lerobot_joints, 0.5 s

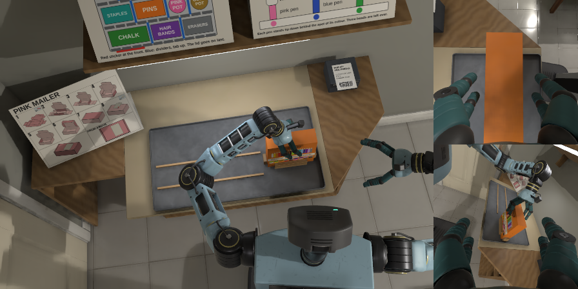R joints 9 61 21 130 -54 80 -156, 356 -181 318, 15 88 -44, 87 10 49, 112, tips 19 -66 131, 19 66 131, -19 66 131, -19 -66 131. L joints 68 33 -56 101 -96 91 -109, 485 47 176, 6 -41 -91, -99 -17 1, 93, tips 18 55 131, 19 -55 131, -19 -55 131, -19 55 131. Torso joints 605. Base. Camera -169 115 1729, 38 12 -92, 6 -99 -10
{"right_j1.pos": 9.5, "right_j2.pos": 61.4, "right_j3.pos": 21.5, "right_j4.pos": 129.5, "right_j5.pos": -54.2, "right_j6.pos": 80.2, "right_j7.pos": -156.1, "right_grip.pos": 100, "right_thumb_x.pos": 18.6, "right_thumb_y.pos": -65.8, "right_thumb_z.pos": 130.7, "right_index_x.pos": 18.6, "right_index_y.pos": 66.2, "right_index_z.pos": 130.6, "right_middle_x.pos": -18.6, "right_middle_y.pos": 66.1, "right_middle_z.pos": 131.0, "right_ring_x.pos": -18.6, "right_ring_y.pos": -65.9, "right_ring_z.pos": 131.2, "left_j1.pos": 68.4, "left_j2.pos": 33.0, "left_j3.pos": -55.6, "left_j4.pos": 101.1, "left_j5.pos": -96.1, "left_j6.pos": 91.1, "left_j7.pos": -109.1, "left_grip.pos": 83, "left_thumb_x.pos": 18.5, "left_thumb_y.pos": 54.7, "left_thumb_z.pos": 131.0, "left_index_x.pos": 18.6, "left_index_y.pos": -54.5, "left_index_z.pos": 131.3, "left_middle_x.pos": -18.6, "left_middle_y.pos": -54.7, "left_middle_z.pos": 131.4, "left_ring_x.pos": -18.6, "left_ring_y.pos": 54.6, "left_ring_z.pos": 131.0, "t1.pos": 605.0, "forward.pos": 0.0, "left.pos": 0.0, "turn_left.pos": 0.0}

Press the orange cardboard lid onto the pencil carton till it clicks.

{"right_j1.pos": 9.5, "right_j2.pos": 61.4, "right_j3.pos": 21.5, "right_j4.pos": 129.6, "right_j5.pos": -54.2, "right_j6.pos": 80.2, "right_j7.pos": -156.0, "right_grip.pos": 100, "right_thumb_x.pos": 18.6, "right_thumb_y.pos": -65.8, "right_thumb_z.pos": 130.7, "right_index_x.pos": 18.6, "right_index_y.pos": 66.1, "right_index_z.pos": 130.7, "right_middle_x.pos": -18.6, "right_middle_y.pos": 66.4, "right_middle_z.pos": 130.8, "right_ring_x.pos": -18.6, "right_ring_y.pos": -66.3, "right_ring_z.pos": 130.6, "left_j1.pos": 75.1, "left_j2.pos": 37.9, "left_j3.pos": -48.2, "left_j4.pos": 108.8, "left_j5.pos": -85.4, "left_j6.pos": 100.2, "left_j7.pos": -101.9, "left_grip.pos": 84, "left_thumb_x.pos": 18.5, "left_thumb_y.pos": 55.0, "left_thumb_z.pos": 130.8, "left_index_x.pos": 18.6, "left_index_y.pos": -54.9, "left_index_z.pos": 131.2, "left_middle_x.pos": -18.6, "left_middle_y.pos": -55.2, "left_middle_z.pos": 131.3, "left_ring_x.pos": -18.6, "left_ring_y.pos": 55.7, "left_ring_z.pos": 130.9, "t1.pos": 605.0, "forward.pos": 0.0, "left.pos": 0.0, "turn_left.pos": 0.0}
